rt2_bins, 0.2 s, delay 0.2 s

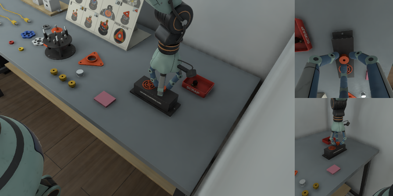R 495 -145 74, 1 0 -100, -87 49 -1, 31, tips 0 -23 147, 20 12 147, -21 12 146. Base. Camera 65 -444 565, 53 44 -73, 69 -72 7

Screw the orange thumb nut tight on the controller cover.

0 128 128 128 128 128 128 240 128 129 128 126 127 128 131 126 128 128 128 128
